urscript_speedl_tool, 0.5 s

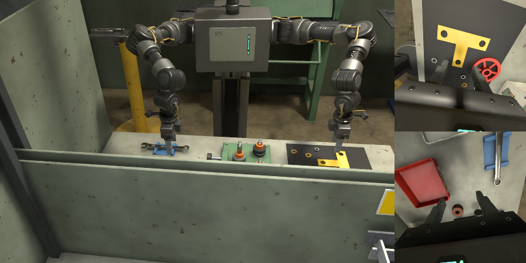R -139 870 1076, 0 100 0, 14 0 99, 72. L 523 904 1086, -1 100 0, -14 0 -99, 56. Camera 1019, -2 60 80, 100 4 0

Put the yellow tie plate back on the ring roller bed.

speedl(in_tool([0.000, 0.000, 0.000, 0.00, 0.00, 0.00]), a=5) # right
rq_move(88) # right
speedl(in_tool([0.026, -0.007, 0.120, 0.00, 0.00, 0.00]), a=5) # left
rq_move(125) # left
